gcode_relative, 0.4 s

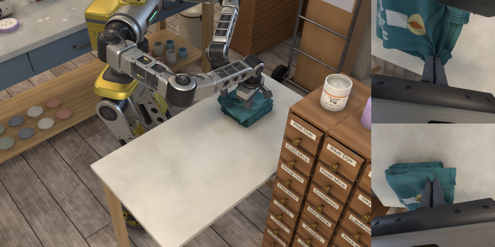R 501 -71 108, -2 16 -99, -39 -91 -15, 3. L 398 -30 107, 13 10 -99, -39 -91 -14, 3. Base. Camera 641 -1244 1139, -23 68 -70, 96 29 -2

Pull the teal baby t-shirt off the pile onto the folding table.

T1 G91 G1 X0.0 Y0.0 Z0.0 A0.0 B0.0 C0.0 S5.5
T2 G91 G1 X-0.8 Y-0.4 Z-12.8 A0.0 B0.0 C0.0 S0.0
